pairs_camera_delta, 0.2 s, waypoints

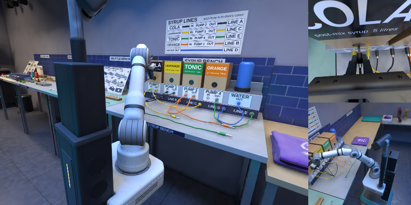R -22 -218 1300, 23 74 63, 84 17 -51, 15. Base. Camera 348, 4 -96 -27

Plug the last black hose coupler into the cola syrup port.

position x=+9 y=-3 z=+13 rotation rx=+0.1 ry=+0.1 rz=-0.1 grip=-14 | base forward=+0 left=+0 turn_left=+0.0
